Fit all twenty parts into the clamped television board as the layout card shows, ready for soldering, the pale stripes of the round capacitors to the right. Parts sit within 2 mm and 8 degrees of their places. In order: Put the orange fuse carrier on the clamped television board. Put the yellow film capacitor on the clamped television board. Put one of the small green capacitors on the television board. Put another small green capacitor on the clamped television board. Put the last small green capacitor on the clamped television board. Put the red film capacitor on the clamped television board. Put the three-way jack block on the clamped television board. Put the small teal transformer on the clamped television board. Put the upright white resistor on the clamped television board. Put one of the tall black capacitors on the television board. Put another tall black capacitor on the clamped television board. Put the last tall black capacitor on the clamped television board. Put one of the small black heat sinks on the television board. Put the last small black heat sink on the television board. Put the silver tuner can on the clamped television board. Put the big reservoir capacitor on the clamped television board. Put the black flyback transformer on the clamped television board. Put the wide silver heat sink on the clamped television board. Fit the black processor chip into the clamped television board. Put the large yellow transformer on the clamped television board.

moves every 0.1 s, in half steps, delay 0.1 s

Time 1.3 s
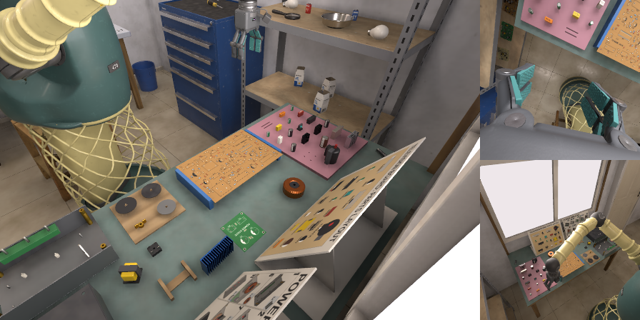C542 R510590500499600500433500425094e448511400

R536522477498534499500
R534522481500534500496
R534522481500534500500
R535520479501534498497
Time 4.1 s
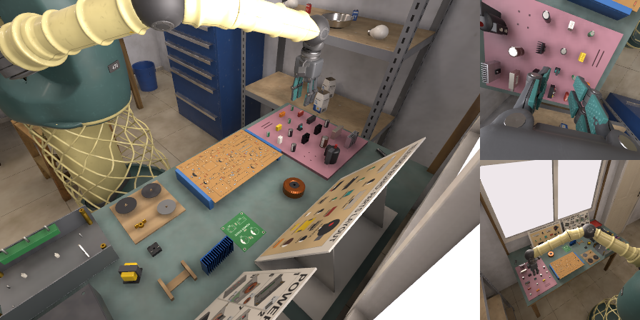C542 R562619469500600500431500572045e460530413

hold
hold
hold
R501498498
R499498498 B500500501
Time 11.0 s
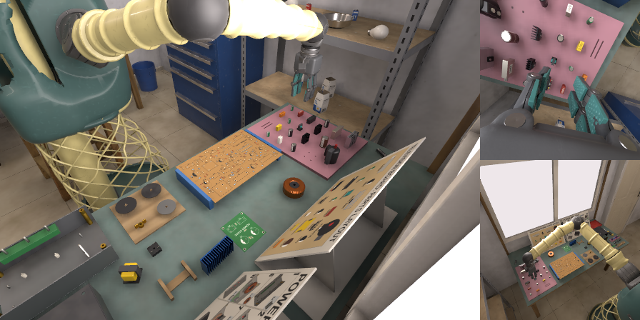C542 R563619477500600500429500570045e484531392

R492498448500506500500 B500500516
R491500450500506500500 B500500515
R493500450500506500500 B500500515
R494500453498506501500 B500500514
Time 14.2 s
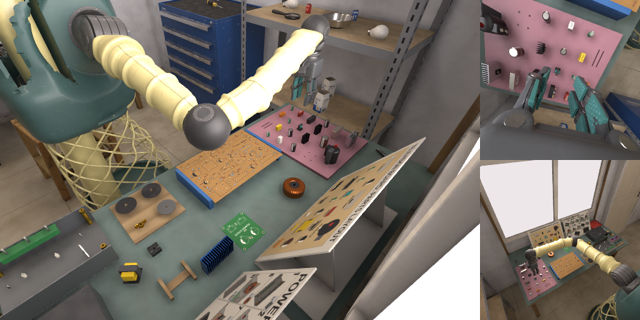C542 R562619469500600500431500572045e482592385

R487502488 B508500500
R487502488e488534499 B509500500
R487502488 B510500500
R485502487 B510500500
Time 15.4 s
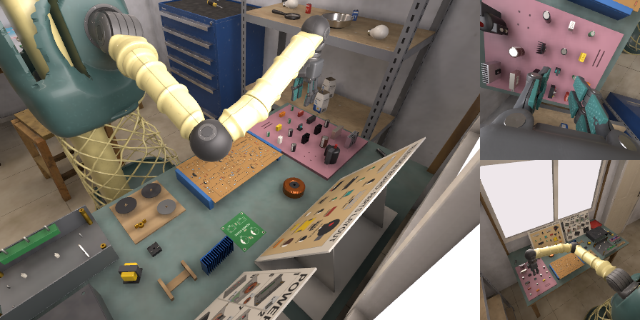C542 R562619469500600500431499572045e483609392

R478500481e478504483 B514500500
R478498481e478502481 B515500500
R478500481e476502481 B515500500
R476500481e474500480 B515500500
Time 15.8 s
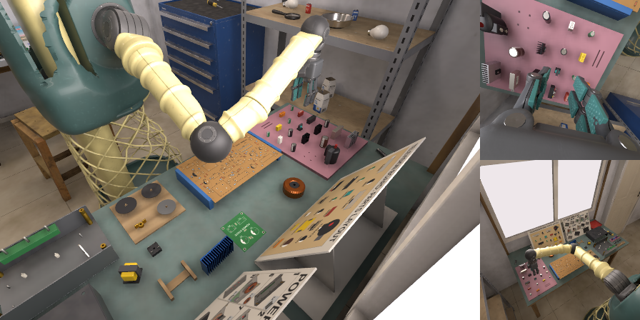C542 R562619469500600500431500572045e483611393

R474498480e474500482 B515500500
R475500478e472502482 B516500500
R477500479e472502480 B516500500
R477500479e472502480 B516500500
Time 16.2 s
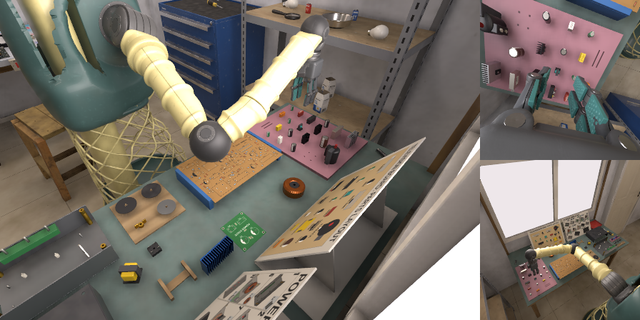C542 R561619469500600500431500572045e482611393

R475500478e472502482 B517500501
R475500477e470500481 B517500501
R475502478e470500481 B517500500
R473500476e470500481 B517500500
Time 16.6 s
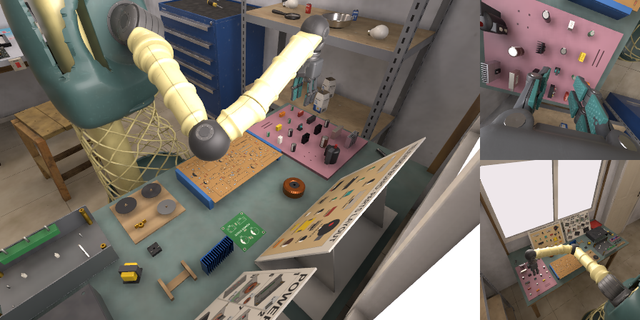C542 R562619469500600500431500572045e481611394

R473500476e467500483 B517500500
R473500476e467500483 B518500500
R473498476 B518500500
R473500476e469502483 B518500500
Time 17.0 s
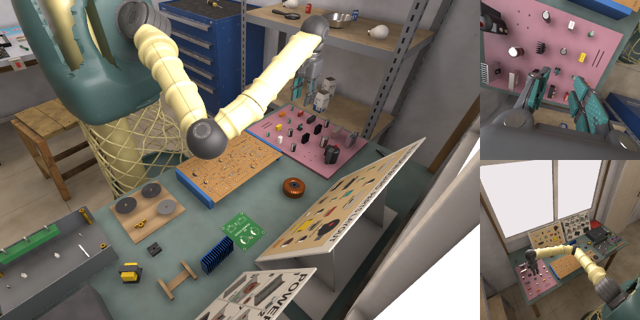C542 R561619469500600500431500572045e480611396

R473500476e467496483 B518500500
R473500476e467496483 B518500500
R473500476 B518500500
R473500476e466500486 B517500501
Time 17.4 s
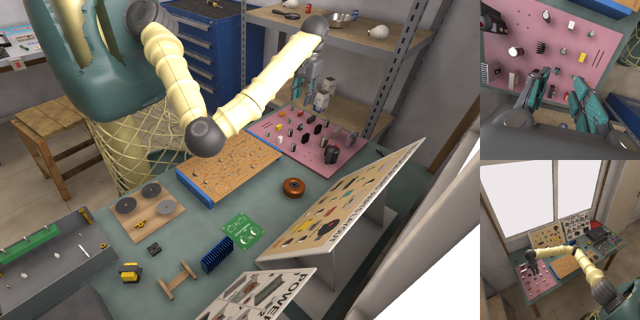C542 R561619469500600500431500572045e478611398

R475498477 B517500501
R473498476e467496485 B518500500
R473500476 B518500500
R473500476e464498486 B518500500
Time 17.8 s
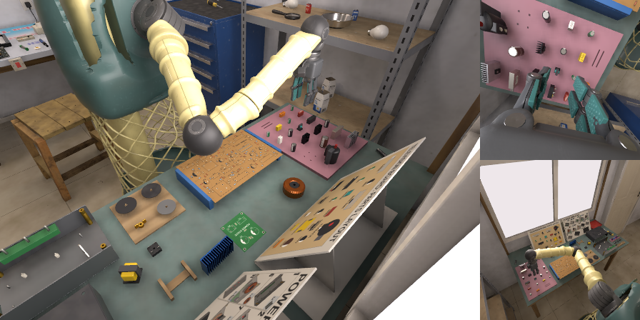C542 R562619469500600500431500572045e477612400

R473498478 B518500500
R473498478e466496488 B517500500
R475500478 B517500500
R473498476e466498488 B517500500
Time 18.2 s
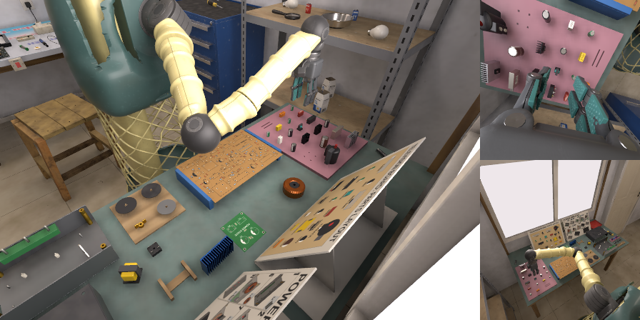C542 R562619470500600500431500572045e474612403

R475500477 B517500500
R475498477e465498490 B517500501
R475498478 B516500500
R475498478e467498493 B516500500
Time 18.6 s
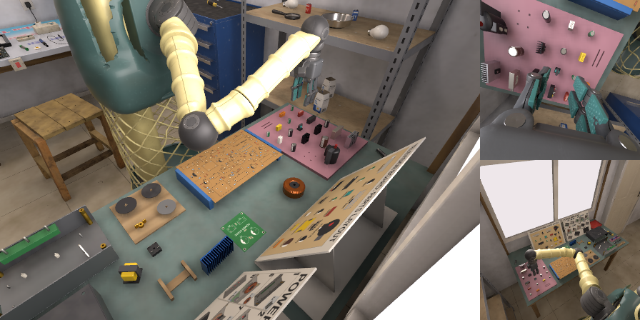C542 R562619470500600500430500572045e472612406

R477500479 B516500500
R478500481e467498493 B516500500
R478500481 B515500500
R477498479 B515500500
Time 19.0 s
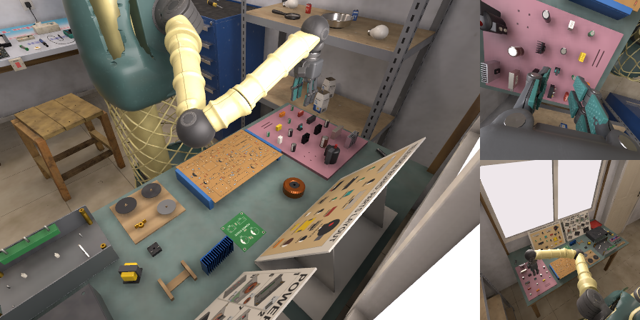C542 R562619470500600500430500572045e470612409

R477498479e469498493 B515500500
R478498481 B514500501
R478500481 B514500501
R480500482 B513500500
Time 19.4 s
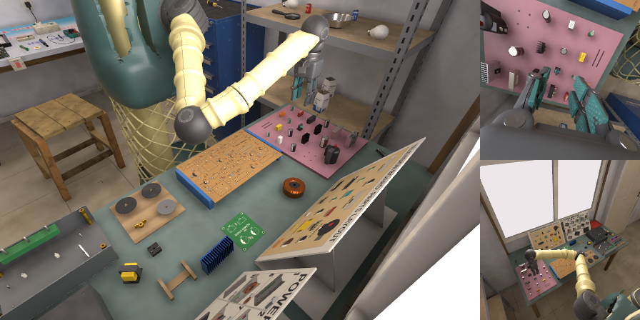C542 R562619470500600500430500572045e468612412

R481500484e472496496 B513500500
R480498484 B513500500
R481498484 B512500500
R483500485 B511500500
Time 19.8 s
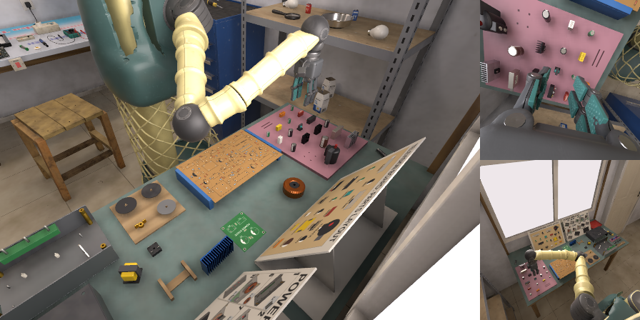C542 R562619470500600500430500572045e466612416

R483500485 B511500500
R485498486 B511500500
R485498487e478494496 B510500500
R485498487 B509500500
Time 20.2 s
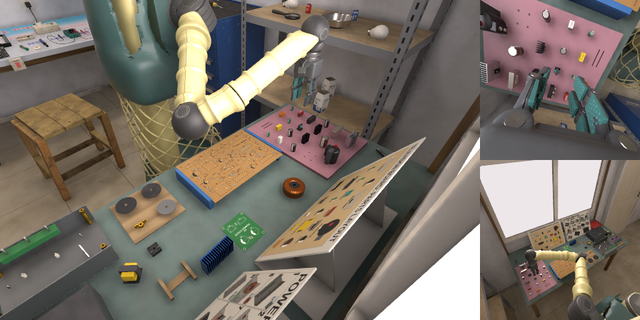C542 R562619470500600500430500572045e465612419

R485500487 B509500500
R489500489 B509500500
R488500490 B508500500
R488498490 B507500500
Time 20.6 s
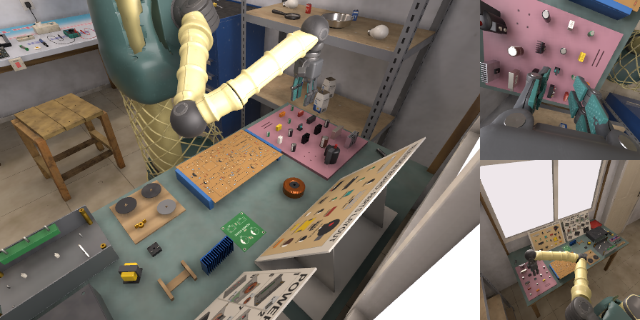C542 R562619470499600500430499572045e463612421

R488498490 B507500500
R491498493 B506500500
R493500494 B505500500
R491500493 B505500500
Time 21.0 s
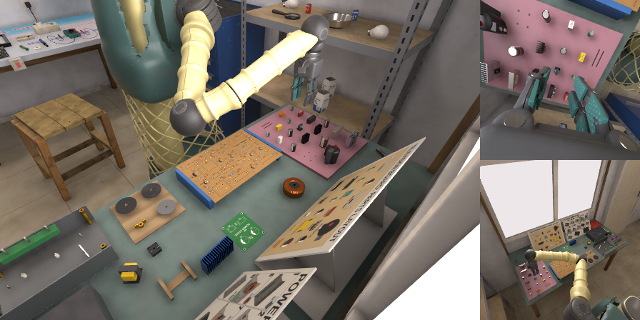C542 R562619470499600500430499572045e463612424

R491498493 B505500500
R495498496 B504500500
R494500498 B503500500
R495500496 B502500500
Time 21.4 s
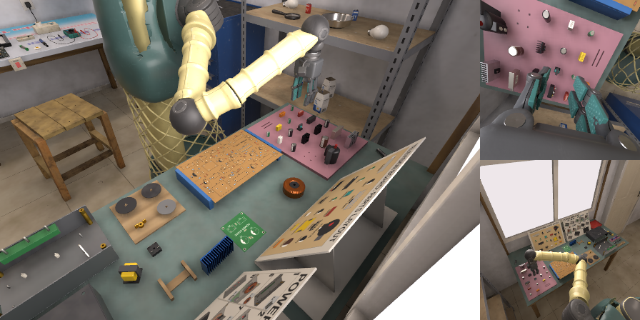C542 R562619470499600500430499572045e462613425

B502500500
R498498499
hold
R500498500500502500500
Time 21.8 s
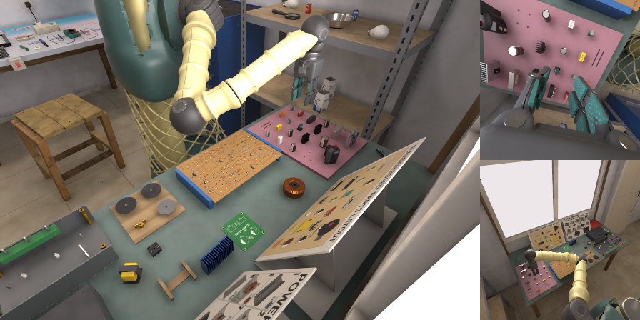C542 R562619470499600500430499572045e462613426

R502500499
R504500501e499488496 B500500498
B500500497
R499498502 B500500496
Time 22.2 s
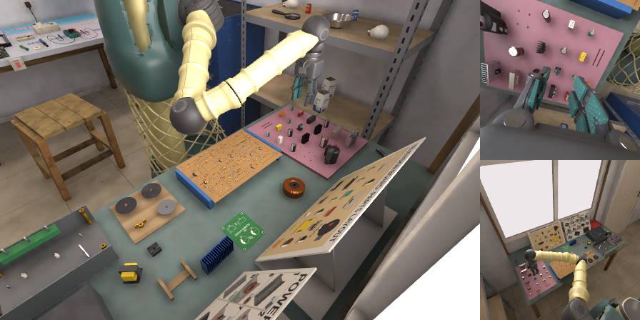C542 R562619469499600500431499572045e462612425

R503498505 B500500495
R506500508500498500500 B500500494
R507500510 B500500493
R507498512500498500500 B500500492
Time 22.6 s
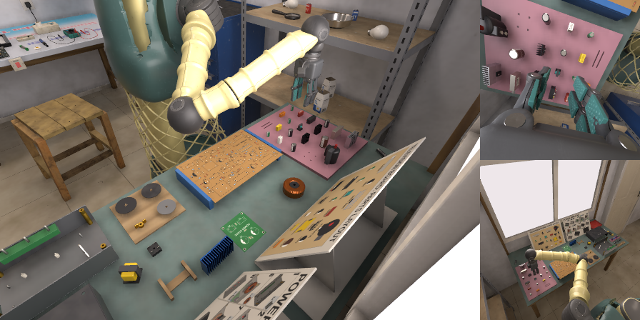C542 R561619468499600500432499573045e461611424

R508498515500496500500 B500500491
R512500518 B500500490
R513500520500496500500 B500500489
R515498521 B500500488
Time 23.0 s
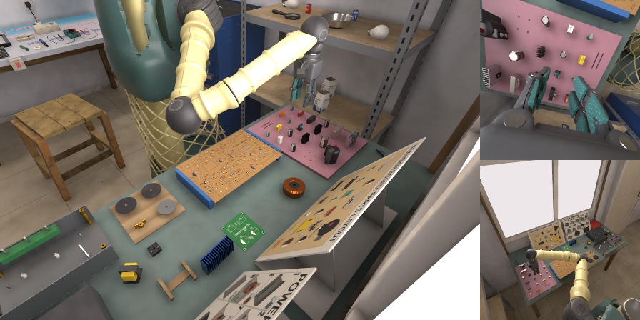C542 R561619467499600500432499573045e460610423

R516498523501496498500 B500500488
R518498526501494498500e529502500 B500500487
R517500528500494500500 B500500486
R519500528500494500500 B500500485
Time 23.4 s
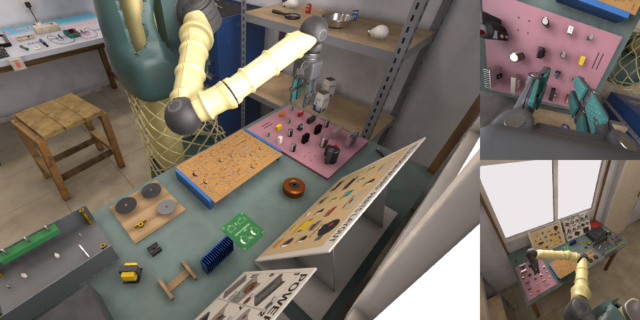C542 R560619467500600500432500574045e460610421

R521498529500494500500 B500500485
R522498531500494500500 B500500484
R524498534500494500500 B500500483
R522500533500494500500 B500500482
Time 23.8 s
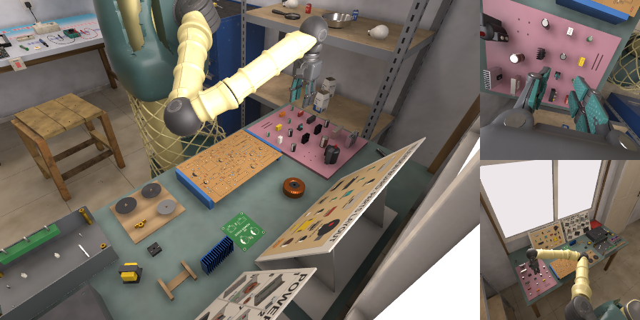C542 R560619466499600500432500574045e460608418

R523498536500494500500 B500500481
R527498537501492498500 B500500481
R529498539501492498500 B500500480
R528500541500492500500 B500500480
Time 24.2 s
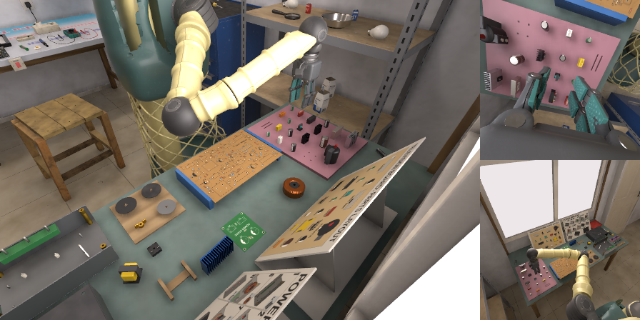C542 R559619466500600500433500574045e460606415

R530500542500492500500 B500500479
R532498542500492500500 B500500478
R532498542500492500500 B500500478
R531498546501492498500 B500500478
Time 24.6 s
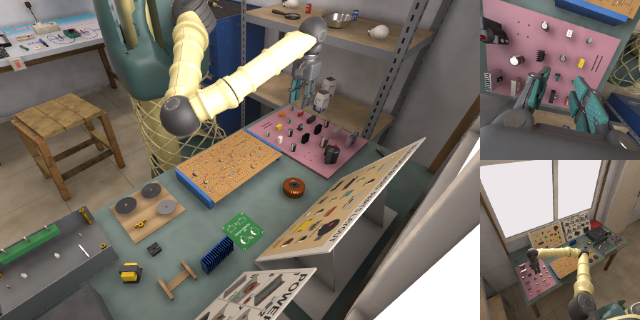C542 R559619465499600500433500574045e460603411

R532500548501490498500 B500500477
R535498547500490500500 B500500476
R535498547502492501500 B500500476
R536498550502492499500 B500500476
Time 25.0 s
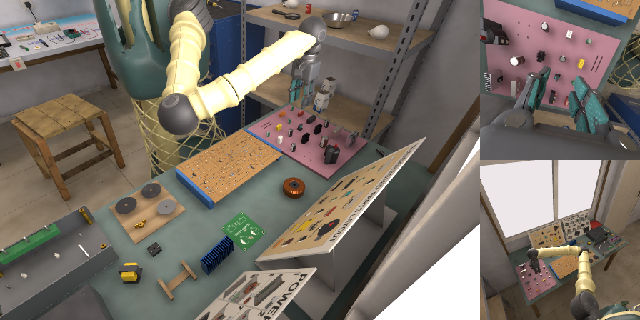C542 R559619465499600499433500574045e460598407

R536500550501490498500 B500500476
R538498550500490500500 B500500476
R537498552500490500500 B500500475
R537498552500490500500 B500500475
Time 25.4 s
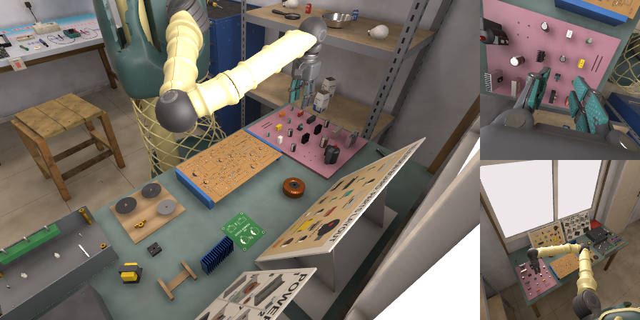C542 R559619465499600500433500575045e461593403

R535498551501490498500 B500500475
R537500552501490498500 B500500475
R537500552500490500500 B500500474
R537498554500488500500 B500500474
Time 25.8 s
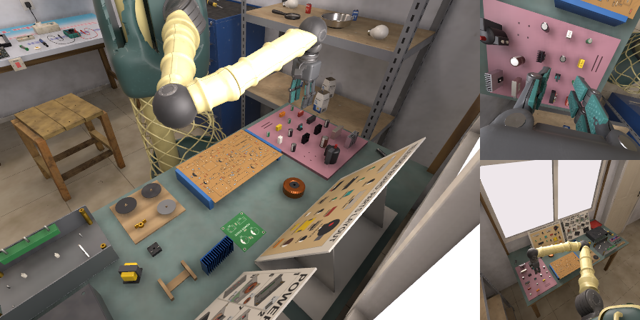C542 R559619465500600500433500575045e461587400

R537498554501488498500 B500500474
R539498554501490498500 B500500475
R539498553502490501500 B500500475
R541498555502490501500 B500500475
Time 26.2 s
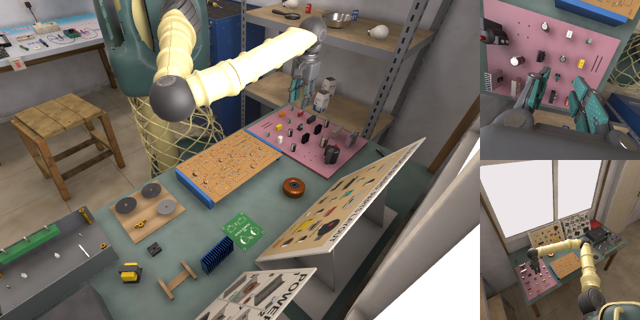C542 R559619465500600499433500574045e462580397

R537500554500490500500 B500500475
R537500552501490498500 B500500475
R537498552501490498500 B500500475
R537498552500490500500 B500500475
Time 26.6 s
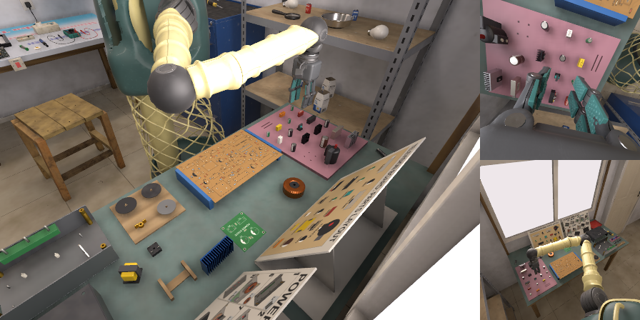C542 R559619466499600500433500574045e462573395

R537498552500490500500 B500500476
R537498554501490498500 B500500476
R537498552501490498500 B500500477
R536498550500490500500 B500500477
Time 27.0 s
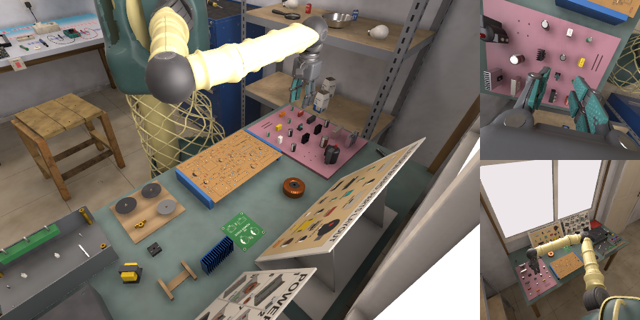C542 R560619466499600499433500574045e463565395

R536500550500490500500 B500500477
R534500549502490499500 B500500478
R532498548502490499500 B500500478
R532498548500490500500 B500500479
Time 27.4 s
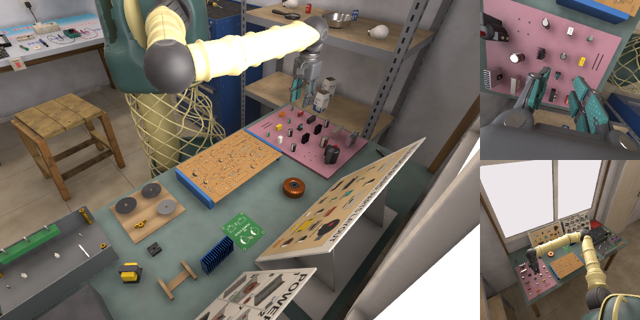C542 R560619467499600500432500574045e464559394

R533498547500492500500 B500500479
R533500547501492498500 B500500480
R531498544501492498500 B500500481
R529498544500492500500 B500500481
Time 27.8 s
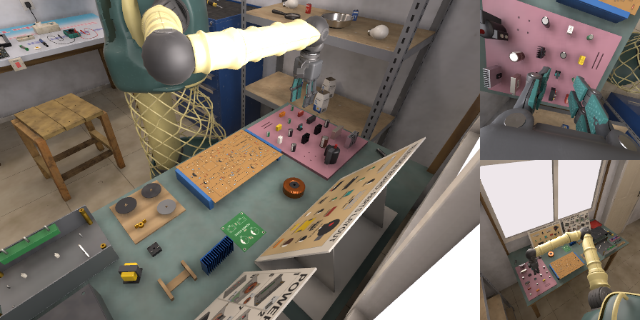C542 R561619467500600500432500573045e465554395

R530498542500492500500 B500500481
R529500539500492500500 B500500482
R527500539500492500500 B500500484
R526500541501492498500 B500500484
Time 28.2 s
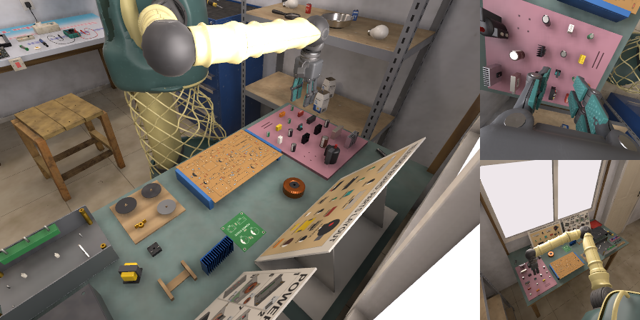C542 R561619468499600500432500573045e466549396

R527498539501494498500 B500500485
R524498534500494500500 B500500486
R522498533500494500500 B500500486
R522500531500494500500 B500500487
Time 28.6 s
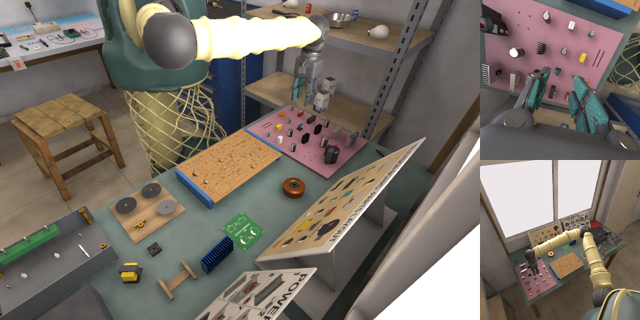C542 R562619469499600500431500573045e467546397

R521498529500494500500 B500500488
R519498528500494500500 B500500489
R517500528501496498500 B500500490
R516500525501496498500 B500500491
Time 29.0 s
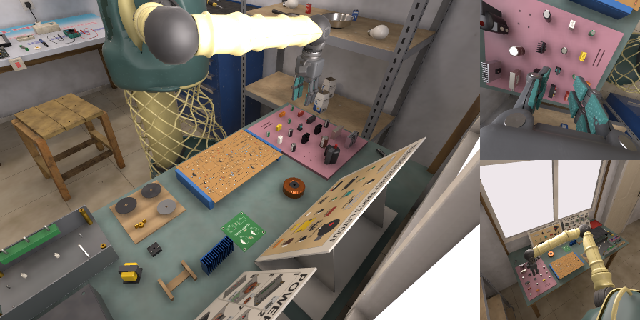C542 R563619470499600500431500572045e467544399

R514500523500496500500 B500500492
R513500520500496500500 B500500493
R512500518500496500500 B500500493
R510498515 B500500494
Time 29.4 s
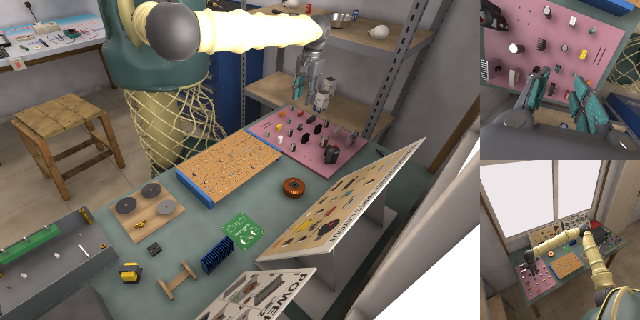C542 R563619471500600500430500572045e468542400

R510498515500498500500 B500500496
R508500515500498500500 B500500497
R507500510500498500500 B500500497
R506498508500498500500
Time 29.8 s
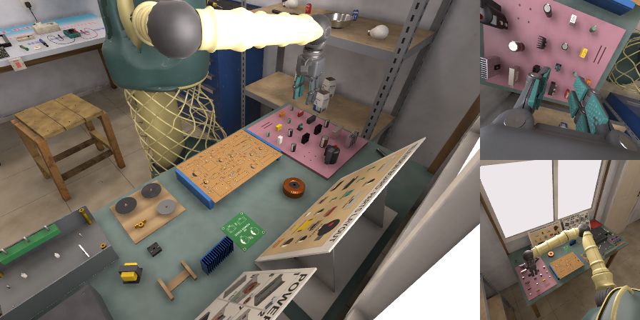C542 R564619472499600500430500571045e469542401

R504498507
R504500507500498500500
R503500505
hold
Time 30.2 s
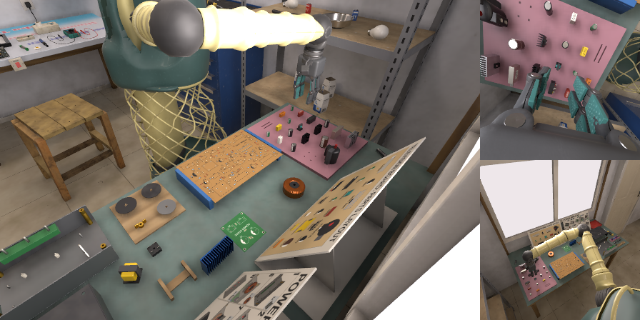C542 R565619473499600500429500571045e470541401

hold
hold
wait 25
R496504507
R492510514500500500497
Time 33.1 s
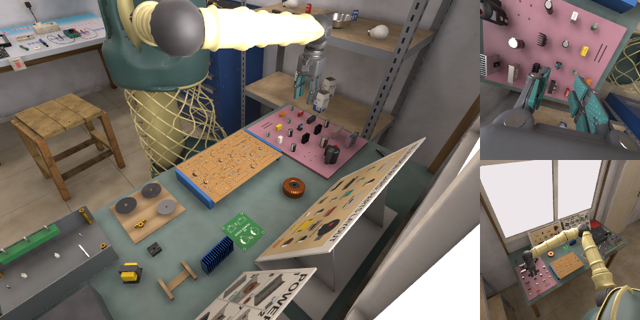C542 R565619473499600500429500571045e471541401

R485516523
R479522531500502500496
R467530543
R460538553500502500496
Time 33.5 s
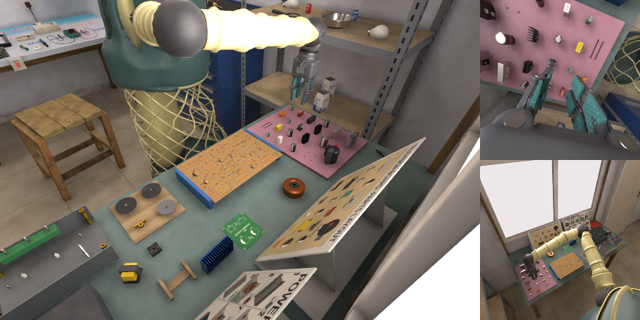C542 R561624479499600500430500571037e472542402

R457544559500502500500
R459550557500502500497
R468552547
R476554535e521524506
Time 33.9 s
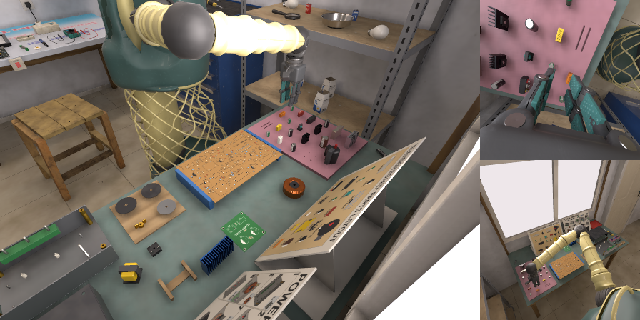C542 R552634491500600499431500572030e475543403

R483552522
R490548514
R495536509
R498522506500502500503
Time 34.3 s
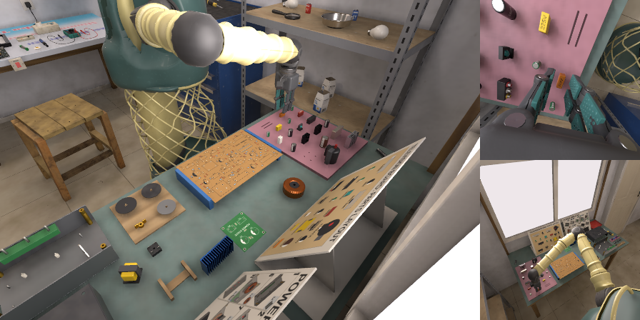C542 R549645495499600500431500572030e480548404

R499510502500502500503
hold
R500500500500500500496
hold
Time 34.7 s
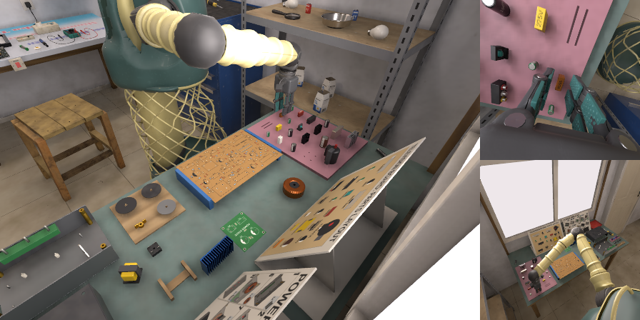C542 R549647495499600500431500573033e481549405

hold
hold
hold
R499504502
R501508502501500498495
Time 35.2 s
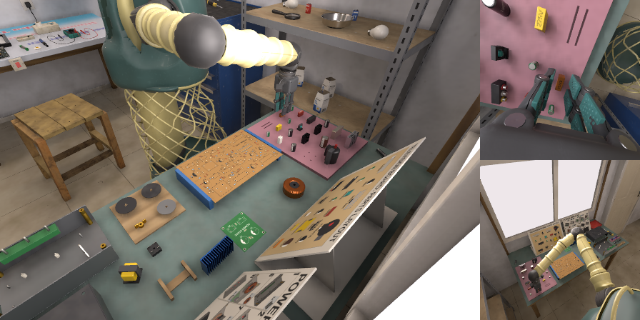C542 R549647495499600500431500573028e481549405

R501514502
R501518502
R499518502
R499512502
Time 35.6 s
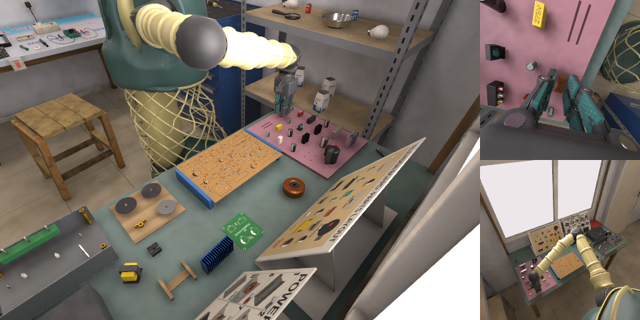C542 R549650496500600500431500573023e482550405

hold
R500500500500498500503
hold
R500500500500500500496
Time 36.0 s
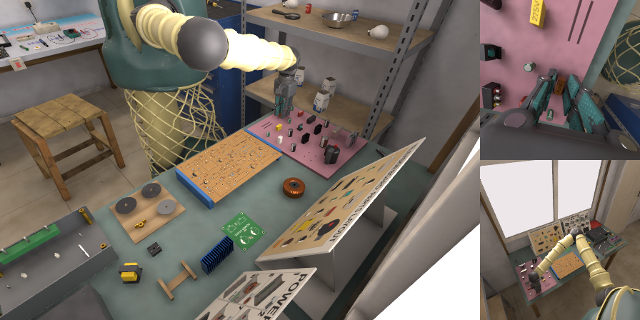C542 R549651496500600500431500572026e482551405

hold
hold
hold
hold
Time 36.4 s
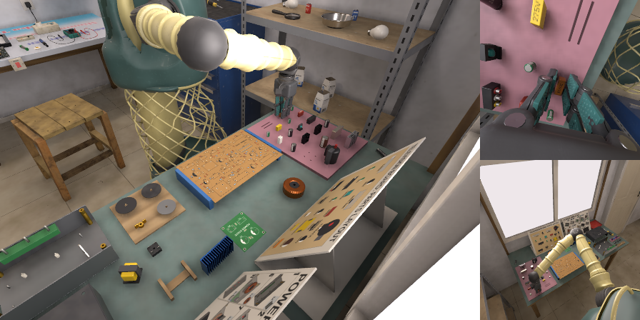C542 R549651496500600500431500572022e482551405

R499500502500500500487
hold
hold
hold
